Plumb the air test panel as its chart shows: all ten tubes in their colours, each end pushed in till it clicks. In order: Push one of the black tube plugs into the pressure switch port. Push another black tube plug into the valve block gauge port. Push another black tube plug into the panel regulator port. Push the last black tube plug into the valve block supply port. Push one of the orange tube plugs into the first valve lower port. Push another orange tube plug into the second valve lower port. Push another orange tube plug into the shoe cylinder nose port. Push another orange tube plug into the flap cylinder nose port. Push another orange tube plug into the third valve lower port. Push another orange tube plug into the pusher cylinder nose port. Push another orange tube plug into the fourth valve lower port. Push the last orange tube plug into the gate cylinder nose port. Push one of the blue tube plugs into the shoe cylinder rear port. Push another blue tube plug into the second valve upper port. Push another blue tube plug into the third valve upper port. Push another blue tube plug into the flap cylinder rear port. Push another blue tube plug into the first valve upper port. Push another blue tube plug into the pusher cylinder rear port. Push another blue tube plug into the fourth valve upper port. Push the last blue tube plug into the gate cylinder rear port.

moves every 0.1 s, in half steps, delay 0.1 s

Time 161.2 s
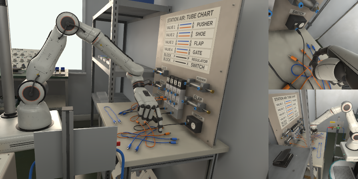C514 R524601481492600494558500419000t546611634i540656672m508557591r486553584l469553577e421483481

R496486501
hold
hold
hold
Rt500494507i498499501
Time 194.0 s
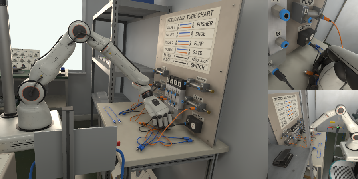C514 R550612492524596513550500413007t525547654i525589657m509562605r486557594l470556584e434491484

Ri500498499
R498502501
R498504501
R498506501i500498500
R497508499
R498510501
R498498501
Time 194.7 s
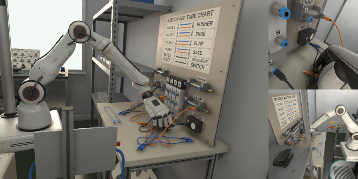C514 R550613491524596513550499413006t525547654i525587656m509562605r486557594l470556584e434491484

hold
hold
hold
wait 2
Rt500504500i501495500
hold
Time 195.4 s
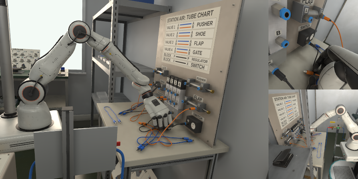C514 R550612492524596513550500413005t525547654i525586657m509562605r486557594l470556584e434491484

Rt500504500i501495500
Rt500503500i500495500
Rt500503500i500495500
Rt500503500i500495500
Rt500504500i500500499
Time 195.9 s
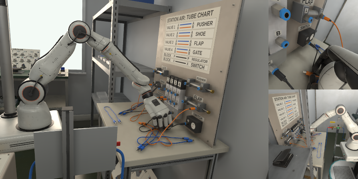C514 R550612492524596513550500413000t525553655i526580657m509562605r486557594l470556584e434491484

Rt500499500i500499499
Rt500502498i501495498m500500499r500500498l500500499
Rm500500497r500501497l500500498
Rm500500496r500501496l500500497
Rt500503498m500500497l500500497
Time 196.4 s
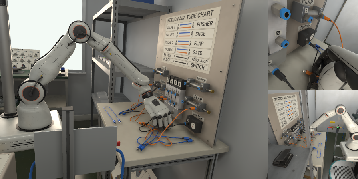C514 R550612492524596513550500413000t525553654i526579656m509562603r486558592l470556583e434491484

R498502501t500504498i500495498m500500497r499500497
Ri501495498m500500497l501501498
Rt501505498i501494497r500501498l501501498
Rt501506498m500500498r500501498
Ri501493497m500500498r500501498l500500498
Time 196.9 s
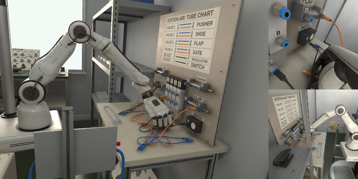C514 R550612492524596513550500413000t524553654i526579656m509562598r486558587l470557579e434491484

Rt501507497r500500498
Rt501508496i501492496m500500498
hold
Rt501509496i502491496m500501498r500501498l501501499
R495498498
R490490497t501510495i502489495m500500498l500501498
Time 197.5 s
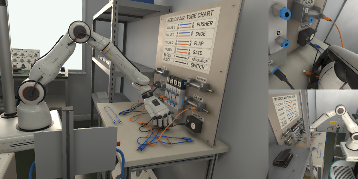C514 R550612492524596513550500413000t524553654i526579656m509563595r486559585l470557577e434491484

R483480496
R476470494503502501500t502512495i502488494m500500498r499501498
R468462495506504504500
R458456497510506509500t502513494i503487493r500501498l501500499
R447452501516510513500t502514493i503486492m500501499
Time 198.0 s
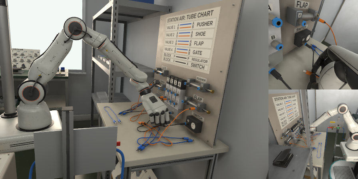C514 R544606491522596516548503412000t524554655i526579657m509563592r485560583l469558575e426485481

R438452506522514519500t502515492i502485491m500501498r500501498l501501498
R440450512530514523500
R453448516535512525500t502516492i503484491l500501499
R487452527540510521500
R532462545542506516500
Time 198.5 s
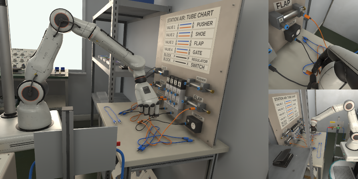C514 R529592495509592538533533412000t524554655i526579657m509564590r486561581l469559573e416480476

R554470552544506515500
R552466553548506514500m500500499r500501499l500500499
R544464548547504510500
R539468541541504508500
R538482533532502505500
